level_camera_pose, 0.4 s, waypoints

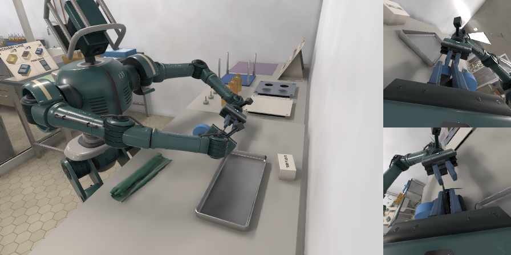R 98 489 836, 19 33 93, 75 57 -35, 14. L 130 480 871, -28 7 -96, -80 -57 19, 24. Base. Camera 1440, -2 48 88, 100 5 0
R524622459519533593575557465014 L533620468472507404420443519024 B500500500

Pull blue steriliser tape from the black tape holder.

R525623460519533593575557465013 L533620468472508404420443519024
